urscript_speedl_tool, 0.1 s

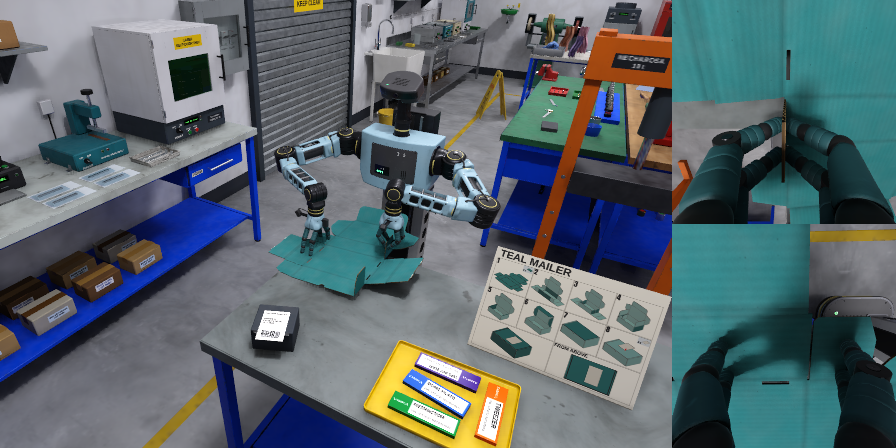R -59 935 1419, 0 100 0, 50 0 87, 112, tips 19 -66 132, 19 66 131, -19 67 131, -19 -66 131. L 216 879 1338, 0 100 0, -87 0 49, 0, tips 18 6 128, 19 -6 128, -19 -6 128, -19 6 128. Base. Camera 950, 1 51 86, 100 -2 0

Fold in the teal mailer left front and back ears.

speedl(in_tool([0.000, 0.000, 0.000, 0.00, 0.00, 0.00]), a=5) # right
rq_move(0) # right
set_thumb([0.000, 0.000, 0.000]) # right
set_index([0.000, 0.000, 0.000]) # right
set_middle([0.000, 0.000, 0.000]) # right
set_ring([0.000, 0.000, 0.000]) # right
speedl(in_tool([0.000, 0.054, -0.187, 0.37, 0.05, 0.00]), a=5) # left
rq_move(255) # left
set_thumb([0.000, 0.000, 0.000]) # left
set_index([0.000, 0.000, 0.000]) # left
set_middle([0.000, 0.000, 0.000]) # left
set_ring([0.000, 0.000, 0.000]) # left
set_base([0.000, 0.000, 0.00])
